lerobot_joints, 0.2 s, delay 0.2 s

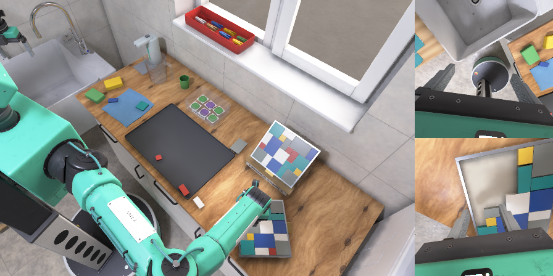R joints 58 110 -85 101 -84 63 -40, 297 -706 63, 0 0 -100, 52 -85 0, 58. L joints 104 98 -79 123 -77 112 -116, 348 506 304, 0 0 -100, 59 -80 0, 110. Torso joints 697. Base. Camera -38 -731 1065, 48 29 -83, 52 -85 0
{"right_j1.pos": 57.8, "right_j2.pos": 109.6, "right_j3.pos": -85.2, "right_j4.pos": 101.4, "right_j5.pos": -84.4, "right_j6.pos": 62.9, "right_j7.pos": -40.3, "right_grip.pos": 52, "left_j1.pos": 104.0, "left_j2.pos": 97.9, "left_j3.pos": -79.1, "left_j4.pos": 123.4, "left_j5.pos": -77.3, "left_j6.pos": 111.7, "left_j7.pos": -115.8, "left_grip.pos": 100, "t1.pos": 696.6, "forward.pos": 0.0, "left.pos": 0.0, "turn_left.pos": 0.0}

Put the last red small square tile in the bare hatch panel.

{"right_j1.pos": 57.9, "right_j2.pos": 108.3, "right_j3.pos": -81.6, "right_j4.pos": 115.4, "right_j5.pos": -90.9, "right_j6.pos": 65.6, "right_j7.pos": -28.3, "right_grip.pos": 45, "left_j1.pos": 104.0, "left_j2.pos": 97.9, "left_j3.pos": -79.2, "left_j4.pos": 123.4, "left_j5.pos": -77.3, "left_j6.pos": 111.6, "left_j7.pos": -115.8, "left_grip.pos": 100, "t1.pos": 697.2, "forward.pos": 0.0, "left.pos": 0.1, "turn_left.pos": 0.0}
